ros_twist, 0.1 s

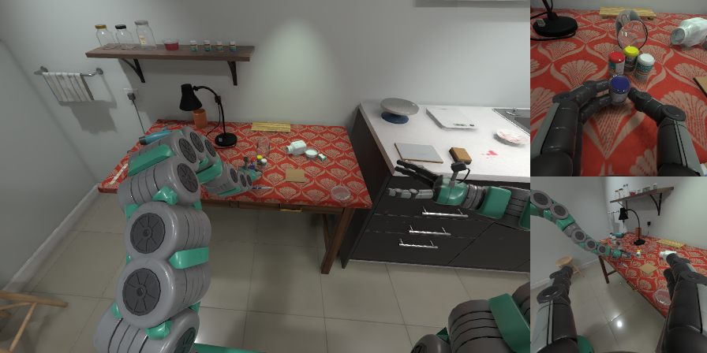R 541 -304 306, 47 88 -13, 87 -48 -9, 126, tips 0 -75 146, 12 74 147, -12 74 147. L 846 164 31, 88 -5 -47, -5 -100 0, 20, tips 0 20 145, 12 -19 147, -12 -16 146. Camera 33 9 738, 74 8 -67, 11 -99 0

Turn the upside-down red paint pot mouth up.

right_twist: {linear: {x: 0.000, y: 0.000, z: 0.000}, angular: {x: 0.00, y: 0.00, z: 0.00}}
right_gripper: {position: 0.126}
right_thumb: {thumb_x: 0.000, thumb_y: 0.000, thumb_z: 0.000}
right_index: {index_x: 0.000, index_y: 0.000, index_z: 0.000}
right_middle: {middle_x: 0.000, middle_y: 0.000, middle_z: 0.000}
left_twist: {linear: {x: 0.000, y: 0.000, z: 0.000}, angular: {x: 0.00, y: 0.00, z: 0.00}}
left_gripper: {position: 0.005}
left_thumb: {thumb_x: 0.000, thumb_y: 0.035, thumb_z: 0.010}
left_index: {index_x: 0.000, index_y: -0.036, index_z: 0.011}
left_middle: {middle_x: 0.000, middle_y: -0.027, middle_z: 0.010}
